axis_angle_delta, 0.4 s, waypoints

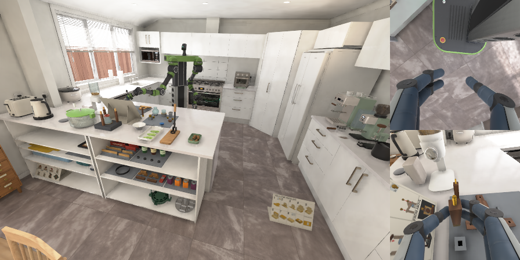R 145 -958 1077, -65 -50 -57, -61 79 0, 13, tips 0 -15 144, 12 15 146, -12 16 147. L 36 218 762, 0 0 -100, -100 0 0, 40, tips 0 29 145, 12 -28 146, -12 -28 146. Base. Camera 2284 -1410 1675, -72 54 -44, 58 82 4

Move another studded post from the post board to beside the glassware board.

right position: 14.6 8.5 3.7; rotation: 0.10 -0.02 0.99 9.9; gripper: 0.0; thumb: 0.0 2.6 -1.4; index: 0.0 -2.5 -1.2; middle: 0.0 -2.5 -1.2
left position: 0.0 0.0 0.0; rotation: -0.97 -0.23 -0.12 0.1; gripper: 4.0; thumb: 0.0 0.0 0.0; index: 0.0 0.1 0.0; middle: 0.0 0.1 0.0
base: 0.0 0.0 0.0
